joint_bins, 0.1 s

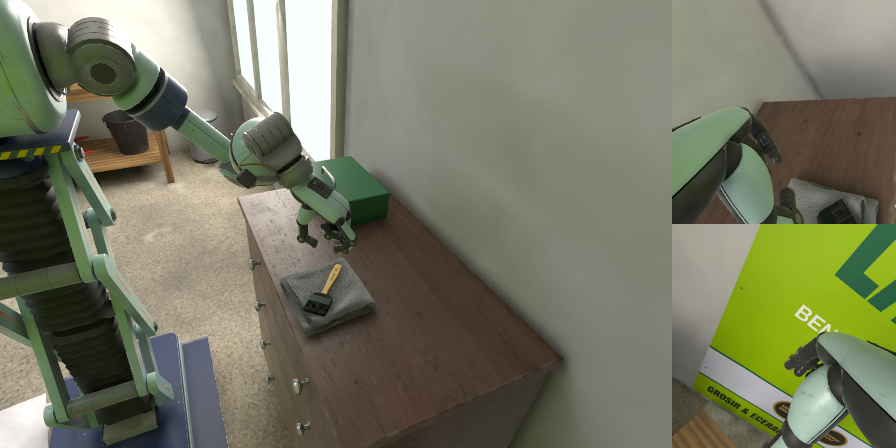R joints 124 7 -82 98 88 -98 90, 446 87 506, 0 0 -100, 100 0 0, 96, tips 15 -12 123, 21 106 124, 4 106 125, -13 107 122. L joints -15 37 35 132 22 -100 39, 357 521 173, -1 1 -100, -68 -73 0, 17, tips 17 -25 107, 17 -69 108, 6 -43 74, -10 -40 66. Torso joints 486. Camera 861 319 609, -75 33 -57, 39 92 2

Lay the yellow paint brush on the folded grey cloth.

128 128 128 128 128 128 128 255 128 128 128 128 128 128 128 128 128 128 128 128 129 129 127 128 128 127 128 44 128 128 128 128 128 128 128 128 128 128 128 128 128
